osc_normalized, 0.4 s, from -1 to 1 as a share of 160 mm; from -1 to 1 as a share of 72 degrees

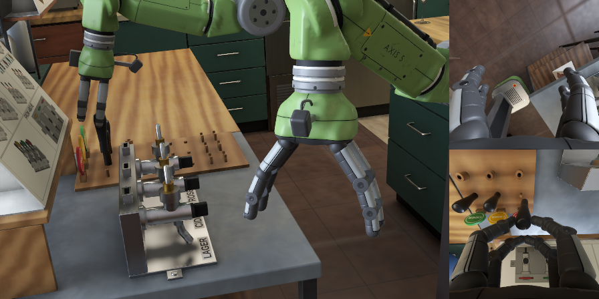R 719 -193 151, 26 -1 -97, 0 100 0, 21, tips 18 -19 146, 18 18 146, -18 6 142, -18 -6 142. L 422 359 169, 11 16 -98, 84 -54 0, 126, tips 18 74 147, 18 -74 147, -18 -74 147, -18 74 147. Base. Camera 607 924 501, -13 -92 -38, -98 17 -7

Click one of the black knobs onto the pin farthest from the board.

[-0.138, 0.403, 0.335, 0.000, 0.000, 0.000, 0.91, 0.000, 0.075, -0.051, 0.000, -0.095, -0.079, 0.000, -0.089, -0.072, 0.000, 0.093, -0.073, 0.000, 0.000, 0.000, 0.000, 0.000, 0.000, -1.00, 0.000, 0.000, 0.000, 0.000, 0.000, 0.000, 0.000, 0.000, 0.000, 0.000, 0.000, 0.000, 0.000, 0.000, 0.000]
